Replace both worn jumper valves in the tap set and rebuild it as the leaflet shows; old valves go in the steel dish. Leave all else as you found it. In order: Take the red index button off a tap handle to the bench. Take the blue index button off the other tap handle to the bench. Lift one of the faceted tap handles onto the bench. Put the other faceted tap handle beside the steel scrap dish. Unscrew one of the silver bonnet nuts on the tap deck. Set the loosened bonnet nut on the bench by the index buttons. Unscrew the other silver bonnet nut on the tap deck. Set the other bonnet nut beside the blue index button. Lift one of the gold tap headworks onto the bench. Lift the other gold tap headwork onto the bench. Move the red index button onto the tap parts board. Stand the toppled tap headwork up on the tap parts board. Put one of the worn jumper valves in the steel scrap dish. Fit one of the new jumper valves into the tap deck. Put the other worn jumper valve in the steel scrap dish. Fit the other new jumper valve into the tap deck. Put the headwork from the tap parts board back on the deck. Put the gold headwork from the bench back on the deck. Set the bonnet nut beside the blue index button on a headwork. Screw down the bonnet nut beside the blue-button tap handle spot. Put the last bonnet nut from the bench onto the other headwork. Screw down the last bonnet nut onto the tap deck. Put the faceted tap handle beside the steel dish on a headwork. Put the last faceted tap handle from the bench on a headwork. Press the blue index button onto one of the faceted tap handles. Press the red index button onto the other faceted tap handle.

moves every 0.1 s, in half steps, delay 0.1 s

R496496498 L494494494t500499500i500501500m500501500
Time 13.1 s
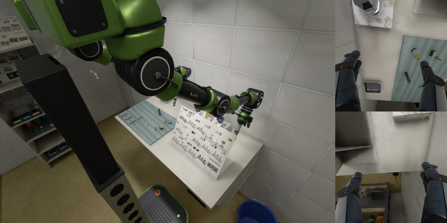C538 R590689425500600500573500569126t500425646i512574647m488574647e537604388 L503690524500600500427500431126t500575645i512426647m488426647e461592482

R513498490507504491500 L502498496501510495500t500491500i500509500m500509500
R537502480516508476500 L517504497502528485500t500488500i500512500m500512500
R560496464525512460500 L529508494504546476500t500489500i500511500m500511500
R570484446532516448500 L536510490506560471500t500489500i500511500m500511500
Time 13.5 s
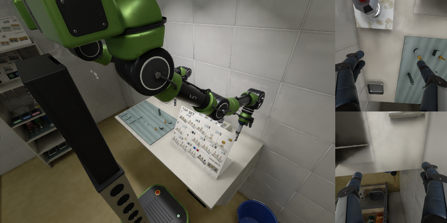C538 R593690424506600504574493567126t500425646i512574647m488574647e535606386 L505690524504600500422503437113t500566646i512436647m488436647e461593482

R568464431534520440500 L537508487506568471500t500489500i500511500m500511500
R557440419535520437500 L535506484507576473500t500489500i500511500m500511500
R541420413534520436500 L531502481508582474500t500489500i500511500m500511500
R523404409530518440500 L524500478509586476500t500489500i500511500m500511500
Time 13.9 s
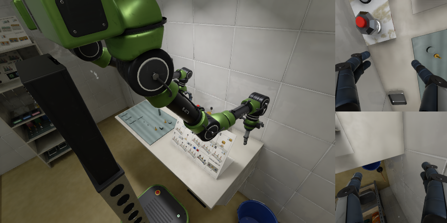C538 R605684414537591519573459555126t500425646i512574647m488574647e524621372 L512692522519598499407518469088t500553646i512448647m488448647e457603475

R505394411527518444500 L517496478511588479500t500489500i500511500m500511500
R491388415523516449500 L508494479511590484500t500489500i500512500m500512500
R479386419521514453500 L502492476513590490500t500489500i500512500m500512500
R472384421517514455500 L494488474514592496500t500488500i500512500m500512500
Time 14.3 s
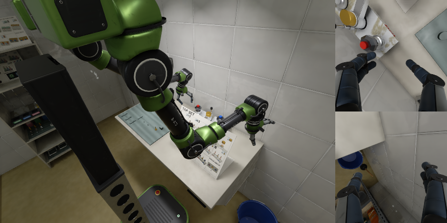C538 R607668401563573527561432541126t500425646i512574647m488574647e507630359 L515691519528596492405528515062t500540646i512461647m488461647e452611467

R466388427515512459500 L486486473514592501500t500488500i500512500m500512500
R464396435512512465500 L477480474516590504500t500496499i500503499m500503499
R466414448510510471500 L469476476518590510500t500498500i500502500m500502500
R477442465 L462472479521588515500t500496499i500503499m500503499
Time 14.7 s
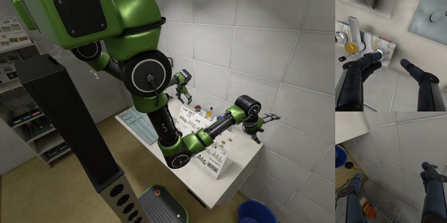C538 R603651390578556528547418531126t500425646i512574647m488574647e492634351 L513689515522597487424526560041t500530646i512471647m488471647e447618460

L454468481521584520500t500486497i500511498m500511498
L451468485522576522500t500496500i500504500m500504500
L454470490520564521500t500493498i500506499m500506499
L467478496514542515500t500504501i500498501m500498501
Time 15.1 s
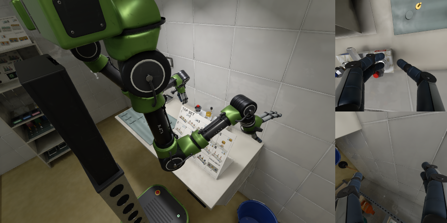C538 R601645386582550527543414529126t500425646i512574647m488574647e487635349 L506685512508599491456511589027t500522644i512477646m488477646e440624452

hold
hold
Lt500502501
hold
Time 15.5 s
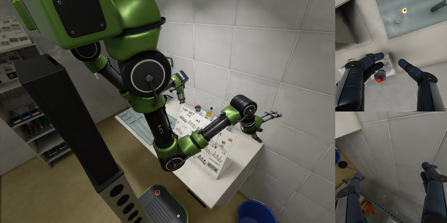C538 R601645386582550527543414529126t500425646i512574647m488574647e487635349 L503683512501600495469505595032t500525645i512476646m488476646e437627449

hold
hold
R497498499
R495498499 L496498498
hold
L496498498
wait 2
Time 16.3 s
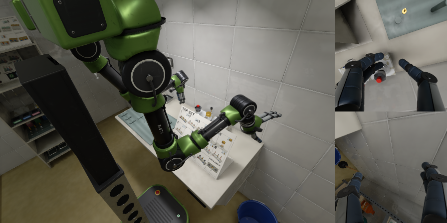C538 R600645386582550527543414529126t500425646i512574647m488574647e487635349 L503683512501600495469505595032t500525645i512476646m488476646e436627449

hold
R497502499 L497496499
R497512499e503514501 Le501514502
R497522499e503526501 Le501526502
R497534499e503538501 Le501538502
R499540498e503544501 Le504542502
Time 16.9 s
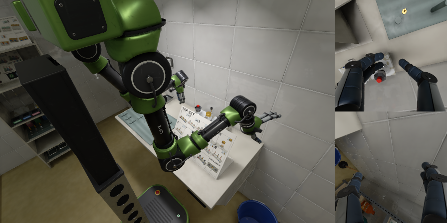C538 R600647386582550527543414529126t500425646i512574647m488574647e487636349 L503683512501600495469505595032t500525645i512476646m488476646e436628449

R499546498e503548501 Le505546504
R499550498e503552501 L499498498e505548504
R497550499e503552501 Le508548505
R497546499e503550501 Le508546505
